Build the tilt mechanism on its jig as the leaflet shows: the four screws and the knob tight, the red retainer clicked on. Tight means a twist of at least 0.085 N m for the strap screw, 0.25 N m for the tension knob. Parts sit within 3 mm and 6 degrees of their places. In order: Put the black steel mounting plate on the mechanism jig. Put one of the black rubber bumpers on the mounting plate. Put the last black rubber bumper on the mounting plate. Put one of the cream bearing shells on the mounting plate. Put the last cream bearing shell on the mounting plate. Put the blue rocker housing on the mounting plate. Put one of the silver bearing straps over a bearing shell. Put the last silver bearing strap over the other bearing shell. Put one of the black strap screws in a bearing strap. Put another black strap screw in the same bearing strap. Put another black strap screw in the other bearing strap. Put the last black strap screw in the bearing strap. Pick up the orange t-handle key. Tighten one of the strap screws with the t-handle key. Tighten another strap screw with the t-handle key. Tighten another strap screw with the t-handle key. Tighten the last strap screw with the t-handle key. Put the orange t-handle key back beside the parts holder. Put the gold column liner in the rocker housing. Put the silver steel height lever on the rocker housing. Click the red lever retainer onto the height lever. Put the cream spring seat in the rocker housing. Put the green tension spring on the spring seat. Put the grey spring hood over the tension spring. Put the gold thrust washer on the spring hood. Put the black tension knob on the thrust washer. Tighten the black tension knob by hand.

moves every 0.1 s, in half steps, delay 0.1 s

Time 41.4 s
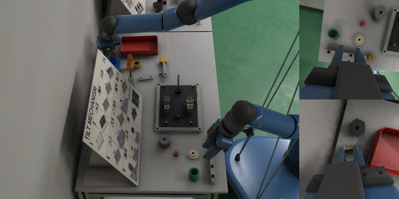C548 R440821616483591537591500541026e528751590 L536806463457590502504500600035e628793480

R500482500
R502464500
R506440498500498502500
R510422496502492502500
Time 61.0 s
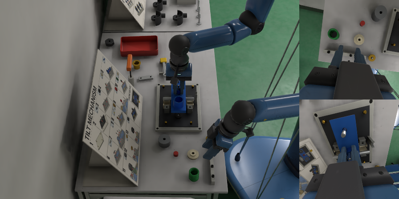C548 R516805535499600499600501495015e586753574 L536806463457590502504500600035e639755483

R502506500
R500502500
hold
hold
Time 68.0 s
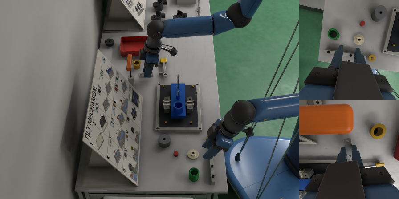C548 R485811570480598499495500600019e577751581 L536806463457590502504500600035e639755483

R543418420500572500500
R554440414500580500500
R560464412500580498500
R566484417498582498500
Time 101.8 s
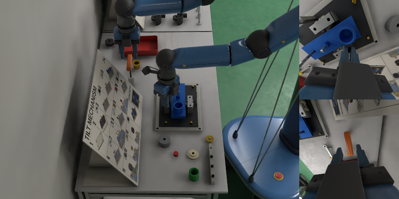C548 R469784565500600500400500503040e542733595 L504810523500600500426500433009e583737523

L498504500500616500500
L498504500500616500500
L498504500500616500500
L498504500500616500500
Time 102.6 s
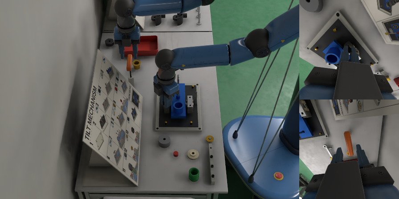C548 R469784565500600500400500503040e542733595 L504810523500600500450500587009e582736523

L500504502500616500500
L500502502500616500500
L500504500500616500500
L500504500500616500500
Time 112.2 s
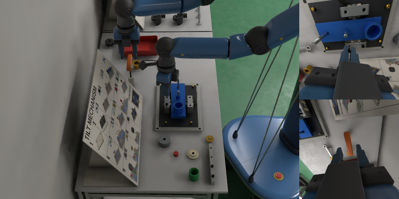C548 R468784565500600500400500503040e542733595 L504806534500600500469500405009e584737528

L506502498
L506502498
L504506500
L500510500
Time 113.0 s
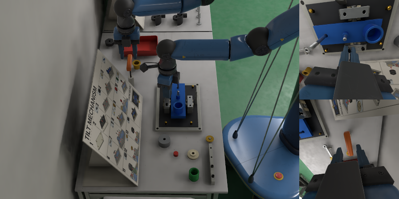C548 R468784565500600500400500503040e542733595 L505808534500600500469500405009e584738528

hold
hold
L500504500
L498508500
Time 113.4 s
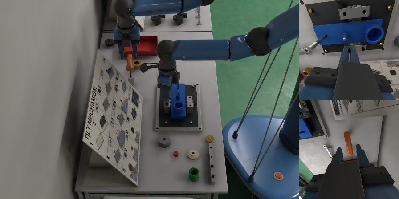C548 R468784565500600500400500503040e542733595 L505808534500600500469500405009e584738528

L498508500
L500506500500508500500
L498504498500548500500
L498504498500592500500
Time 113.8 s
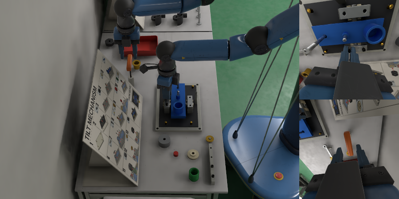C548 R469784565500600500400500503040e542733595 L505810534500600500462500408009e583737528

L498504498500612500500
L498504498500618500500
L498504498500618500500
L496504500500618500500
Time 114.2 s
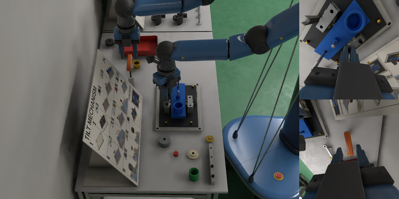C548 R469784565500600500400500503040e542733595 L505810534500600500405500468009e583736528

L496504500500616500500
L496504500500616502500
L496504500500618500500
L496504500500618500500
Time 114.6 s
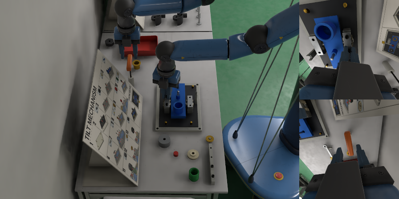C548 R469784565500600500400500503040e542733595 L505810534500600500410500543009e583736528

L498504502500618500500
L498504502500616502500
L498504502500616500500
L498504502500618500500
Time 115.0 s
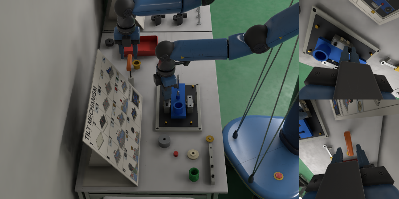C548 R469784565500600500400500503040e542733595 L504810534500600500488500599009e582736528

L498504502500618500500
L498504502500618500500
L500504502500618500500
L500504502500616500500
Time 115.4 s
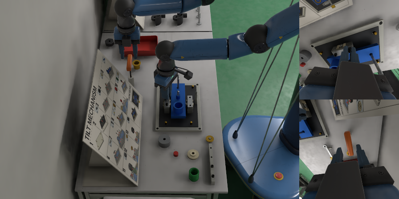C548 R469784565500600500400500503040e542733595 L504810534500600499570500571009e582736528

L500504502500616500500
L500504500502618500500
L500504500500618500500
L500504500500616500500
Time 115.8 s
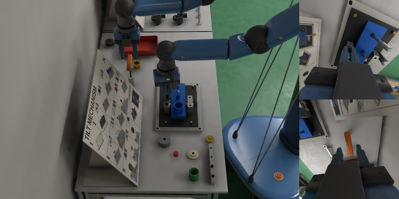C548 R469784565500600500400500503040e542733595 L505810534500600500600500501009e583736528

L500504500500616500500
L500504500500618500500
L500504498500618500500
L500504498500608500500
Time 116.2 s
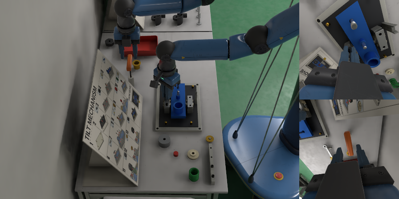C548 R469784565500600500400500503040e542733595 L505810534500600500555500416009e583737528

L500504498500568500500
L500504500500524500500
hold
hold
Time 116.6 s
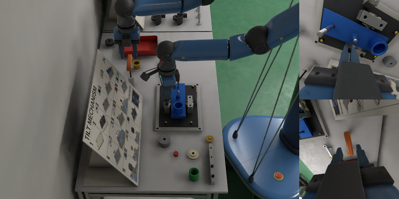C548 R469784565500600500400500503040e542733595 L505810534500600500517500401009e583737528

L500504500500500500514
L500504500500500500506
hold
hold
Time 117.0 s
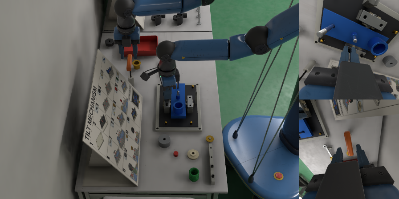C548 R469784565500600500400500503040e542733595 L505810534500600500517500401022e583737528

L498488500
L500470500
L504454494500488500507
L509444486500468500500
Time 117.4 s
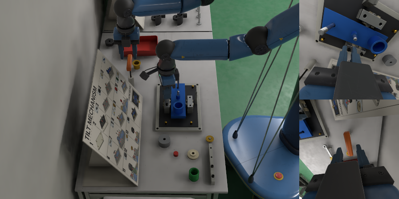C548 R468784565500600500400500503040e542733595 L505806534500600500518500402015e585738528

L513452475500444500500
L518474463500418500500
L524494451500402500500
L529500439500396500500
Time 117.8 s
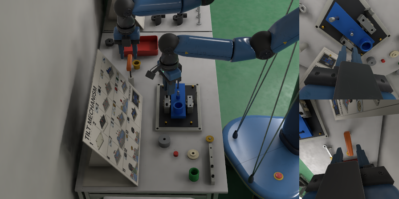C548 R468784565500600500400500503040e542733595 L508798527499600500564500423022e589743524

L531500433500396500500
L533500431500396498500
L533500429500394500500
L533500431500394500500
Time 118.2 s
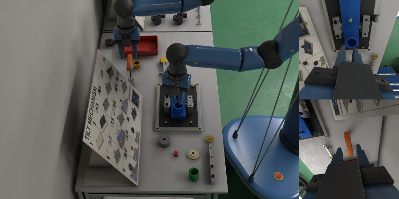C548 R468784565500600500400500503040e542733595 L515798512500600500600500493022e595748518

L533500431500396500500
L531500431500396500500
L531500431500394500500
L531500431500394500500
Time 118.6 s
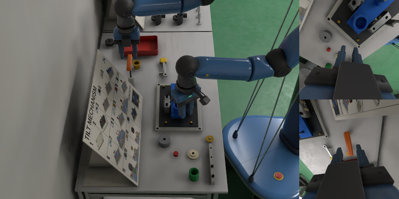C548 R468784565500600500400500503040e542733595 L522798497499600500574500567022e600751512

L533500431500394498500
L533500431500396498500
L533498431500396500500
L533498431500394500500
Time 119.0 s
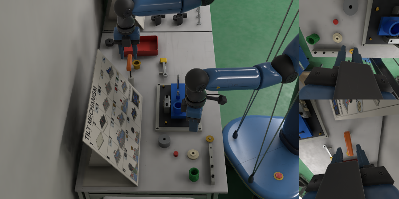C548 R468784565500600500400500503040e542733595 L529798481500600500502500600022e604753506

L533500431500394500500
L531500431498396500500
L529504435498396500500
L526510441500396500500
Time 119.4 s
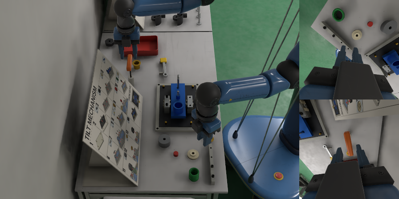C548 R468784565500600500400500503040e542733595 L536798466500600500429500570022e607753500

L522526453500406500500
L517550465500422500500
L511558478500446500500
L504546490500474500500
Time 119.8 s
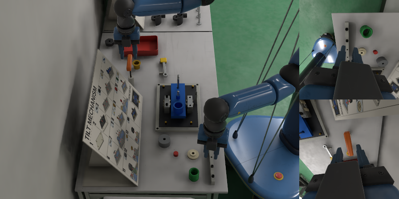C548 R468784565500600500400500503040e542733595 L541807456500600500401500511022e609753497

L502526498
L502510500
L502502500498500500500
hold
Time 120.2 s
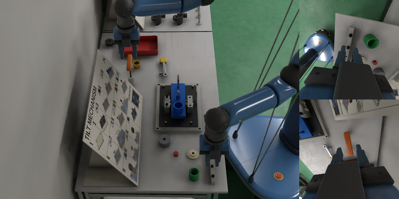C548 R468784565500600500400500503040e542733595 L541812455500600500400500505022e609753497

L500498502
L500502502
L502512502500500502500
L504518502
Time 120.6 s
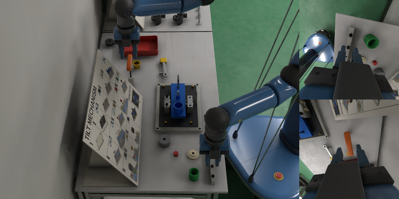C548 R468784565500600500400500503040e542733595 L541812456500600500400500504022e610753498

L502518502
L500516500
L500512500
L500508500500500500478
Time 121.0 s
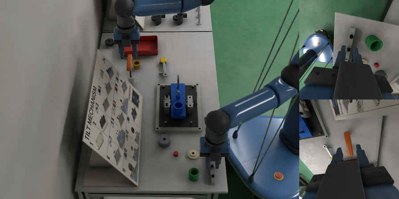C548 R468784565500600500400500503040e542733595 L542816456500600500400500504022e610754498

hold
hold
hold
hold
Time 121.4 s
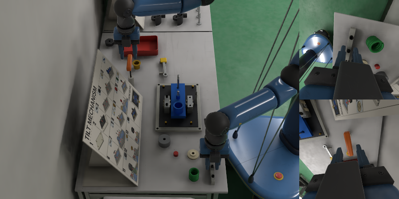C548 R468784565500600500400500503040e542733595 L541817456500600500400500504017e610753498

hold
hold
hold
L502494500
L502488500
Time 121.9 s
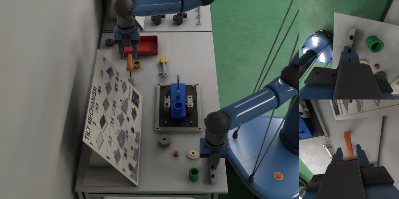C548 R468784565500600500400500503040e542733595 L542817456500600500400500504009e610754498

L500478500
L500468500
L498454510502496500500
L495442526502488500500
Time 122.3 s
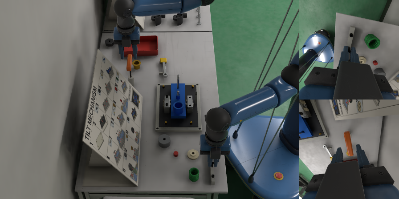C548 R468784565500600500400500503040e542733595 L541810457499600500400499503009e610754498

L490448554500474500500
L482472585500456498500
L475490607500440498500
L473498617500428500500
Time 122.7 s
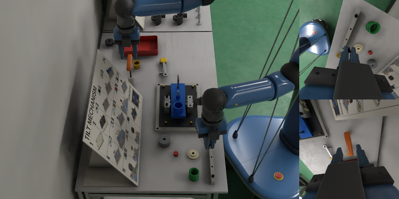C548 R469784565500600500400500503040e542733595 L538802470500600500403500478009e610755503

L475500619502422500500
L473500619502420500500
L473500619500422500500
L473500619500424500500
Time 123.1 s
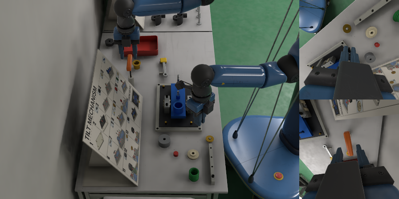C548 R468784565500600500400500503040e542733595 L532802497500600500432500427009e609757513

L475500609502432502500
L480500593502446502500
L485506565500464500500
L493514534500482500500
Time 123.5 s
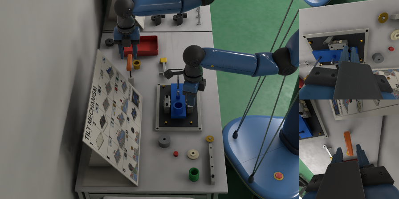C548 R468784565500600500400500503040e542733595 L527803520500600499471499404009e607756521

L497516512
L500510502502498500500
L500504500
hold
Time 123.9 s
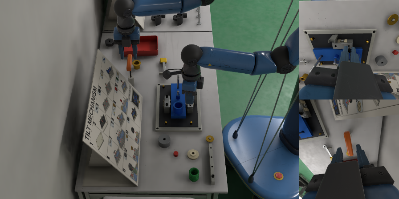C548 R468784565500600500400500503040e542733595 L526805522500600500477500403009e606755523

hold
hold
L504502500
L506504500
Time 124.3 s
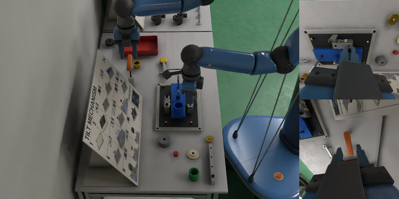C548 R468784565500600500400500503040e542733595 L526806523500600500477500403009e606755523

L504508500
L500510500
L500510500
L500508500
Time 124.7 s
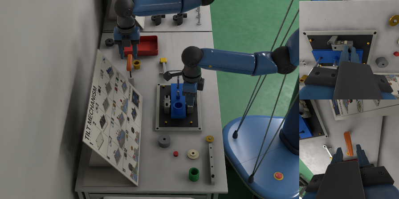C548 R468784565500600500400500503040e542733595 L527808522500600500477500403009e606756523

hold
hold
hold
L502504500
L502508500
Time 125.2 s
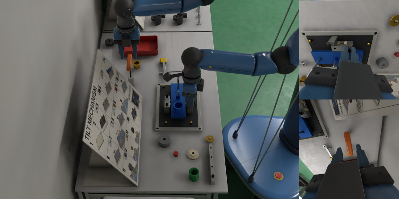C548 R468784565500600500400500503040e542733595 L527808522500600500477500403009e607756523

L500508500
L500506500500508500500
L500502500500550500500
L500504500500594500500
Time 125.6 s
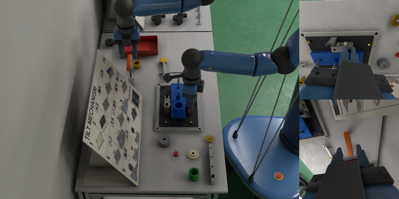C548 R468784565500600500400500503040e542733595 L527810522500600500469500405009e607756523

L500504500500612500500
L500504500500616500500
L500504500500618500500
L500504500500618500500
